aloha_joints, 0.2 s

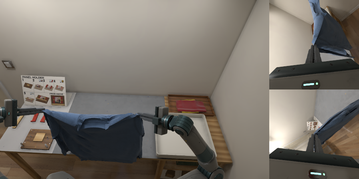R joints 80 65 -21 122 -69 81 -45, 491 -261 594, 53 70 -47, -67 1 -74, 4. L joints 75 63 -14 120 -70 84 -48, 495 274 591, 52 -71 -47, -67 0 -75, 2. Torso joints 734. Base. Camera -80 -245 1349, 71 2 -70, 5 -100 2
[1.307, 1.100, -0.253, 2.092, -1.216, 1.468, -0.835, 0.02, 1.389, 1.136, -0.363, 2.123, -1.212, 1.405, -0.792, 0.03, 0.734, 0.000, 0.000, 0.000]

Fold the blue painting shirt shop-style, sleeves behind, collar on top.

[1.227, 1.124, -0.226, 2.127, -1.220, 1.426, -0.852, 0.01, 1.318, 1.171, -0.342, 2.156, -1.207, 1.360, -0.809, 0.00, 0.734, 0.000, 0.000, 0.000]
